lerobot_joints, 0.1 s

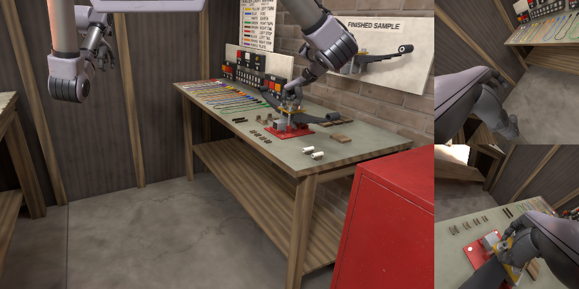R joints -3 45 89 76 -64 -57, 415 -460 986, -2 0 -100, 66 75 -1, 12, tips 15 27 124, 22 66 126, 5 43 74, -11 40 66, -27 38 59. L joints 1 10 129 8 -92 6, 441 299 1143, 0 0 -100, -100 1 0, 38, tips 15 -10 115, 24 -82 117, 5 -43 74, -11 -40 66, -27 -38 59. Torso joints 758. Base. Camera -770 -140 1353, 91 -1 -41, -1 -100 -1
{"right_j1.pos": -3.1, "right_j2.pos": 45.3, "right_j3.pos": 88.7, "right_j4.pos": 75.8, "right_j5.pos": -64.2, "right_j6.pos": -57.3, "right_grip.pos": 13, "right_thumb_x.pos": 15.2, "right_thumb_y.pos": 27.2, "right_thumb_z.pos": 124.4, "right_index_x.pos": 22.1, "right_index_y.pos": 65.6, "right_index_z.pos": 125.5, "right_middle_x.pos": 5.0, "right_middle_y.pos": 43.1, "right_middle_z.pos": 73.9, "right_ring_x.pos": -11.3, "right_ring_y.pos": 40.0, "right_ring_z.pos": 65.7, "right_little_x.pos": -27.1, "right_little_y.pos": 37.7, "right_little_z.pos": 59.1, "left_j1.pos": 0.8, "left_j2.pos": 9.9, "left_j3.pos": 129.2, "left_j4.pos": 8.1, "left_j5.pos": -92.5, "left_j6.pos": 5.9, "left_grip.pos": 39, "left_thumb_x.pos": 15.5, "left_thumb_y.pos": -10.0, "left_thumb_z.pos": 114.9, "left_index_x.pos": 24.0, "left_index_y.pos": -82.4, "left_index_z.pos": 116.7, "left_middle_x.pos": 5.0, "left_middle_y.pos": -43.3, "left_middle_z.pos": 73.9, "left_ring_x.pos": -11.3, "left_ring_y.pos": -40.1, "left_ring_z.pos": 65.9, "left_little_x.pos": -27.1, "left_little_y.pos": -37.9, "left_little_z.pos": 59.0, "t1.pos": 757.7, "forward.pos": 0.0, "left.pos": 0.0, "turn_left.pos": 0.0}

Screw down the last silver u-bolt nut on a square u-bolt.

{"right_j1.pos": 11.1, "right_j2.pos": 39.9, "right_j3.pos": 74.9, "right_j4.pos": 75.7, "right_j5.pos": -88.9, "right_j6.pos": -87.7, "right_grip.pos": 6, "right_thumb_x.pos": 15.2, "right_thumb_y.pos": 32.2, "right_thumb_z.pos": 124.4, "right_index_x.pos": 22.1, "right_index_y.pos": 60.6, "right_index_z.pos": 125.5, "right_middle_x.pos": 5.0, "right_middle_y.pos": 43.1, "right_middle_z.pos": 74.1, "right_ring_x.pos": -11.5, "right_ring_y.pos": 39.8, "right_ring_z.pos": 65.0, "right_little_x.pos": -27.2, "right_little_y.pos": 37.2, "right_little_z.pos": 59.7, "left_j1.pos": 0.8, "left_j2.pos": 10.1, "left_j3.pos": 129.2, "left_j4.pos": 8.3, "left_j5.pos": -92.5, "left_j6.pos": 6.0, "left_grip.pos": 39, "left_thumb_x.pos": 15.5, "left_thumb_y.pos": -9.9, "left_thumb_z.pos": 114.9, "left_index_x.pos": 23.7, "left_index_y.pos": -82.4, "left_index_z.pos": 116.7, "left_middle_x.pos": 5.0, "left_middle_y.pos": -43.1, "left_middle_z.pos": 74.0, "left_ring_x.pos": -11.4, "left_ring_y.pos": -40.0, "left_ring_z.pos": 65.9, "left_little_x.pos": -27.4, "left_little_y.pos": -37.8, "left_little_z.pos": 58.8, "t1.pos": 757.7, "forward.pos": -0.1, "left.pos": -0.2, "turn_left.pos": 0.0}
